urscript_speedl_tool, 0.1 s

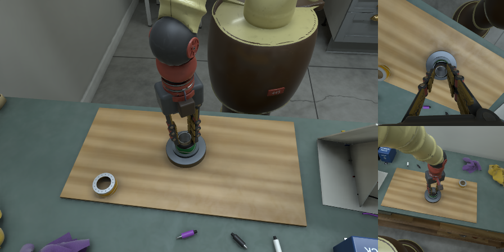R -39 547 385, 0 100 0, 93 0 38, 33. Camera 633, -4 80 60, 100 5 0

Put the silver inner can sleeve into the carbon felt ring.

speedl(in_tool([0.001, 0.001, 0.004, 0.00, 0.00, 0.00]), a=5)
rq_move(167)
